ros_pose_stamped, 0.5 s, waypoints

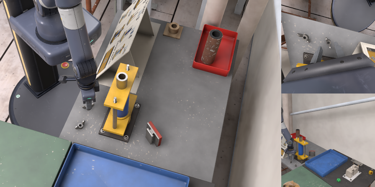R 377 -97 796, -1 0 -100, -87 50 0, 42. Base. Camera 1044 -571 2080, -36 42 -83, 70 72 6
pose: {position: {x: 0.3773, y: -0.0975, z: 0.7963}, orientation: {x: 0.499, y: -0.866, z: -0.001, w: 0.003}}
gripper: {position: 0.0418}
base: {forward: 0.0000, left: 0.0000, turn_left: 0.000}

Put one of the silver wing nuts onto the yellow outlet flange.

pose: {position: {x: 0.3767, y: -0.0966, z: 0.7558}, orientation: {x: 0.528, y: -0.849, z: -0.001, w: 0.001}}
